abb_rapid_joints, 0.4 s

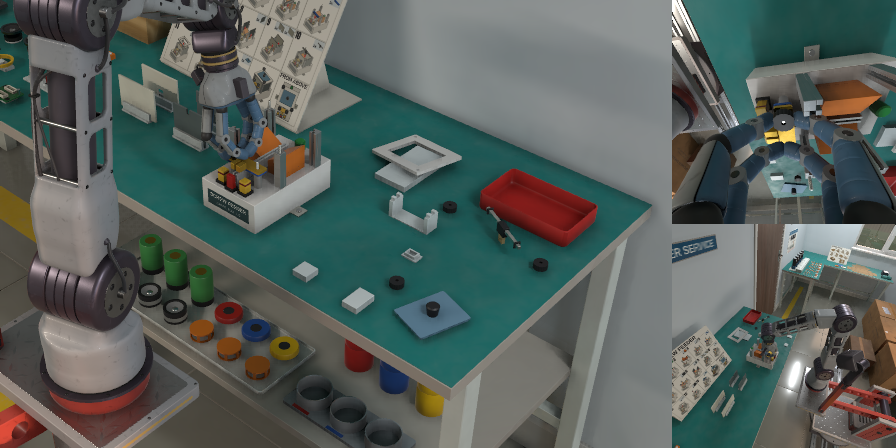R joints -16 2 118 -15 67 29, 693 45 117, -3 -26 -97, 99 -11 0, 18, tips 18 -17 146, 18 17 146, -18 5 142, -18 -5 142. Torso joints 156. Base. Camera -389 -1053 1100, 62 51 -59, 64 -76 2
MoveAbsJ [-16.0,1.6,117.6,-15.2,67.4,29.1], vmax, fine, tool0;
g_MoveTo 17.7;
Set_thumb [17.9,-16.8,146.3];
Set_index [18.4,16.9,146.4];
Set_middle [-18.4,5.0,141.7];
Set_ring [-18.4,-5.3,142.2];
Set_torso [155.5];
Set_base [0.0,0.0,0.0];

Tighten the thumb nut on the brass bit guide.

MoveAbsJ [-15.0,3.0,115.9,-12.6,71.0,44.2], vmax, fine, tool0;
g_MoveTo 2.7;
Set_thumb [18.1,5.8,135.6];
Set_index [18.4,-16.2,130.1];
Set_middle [-18.4,-14.0,131.0];
Set_ring [-18.4,13.9,131.4];
Set_base [0.0,-0.1,0.0];
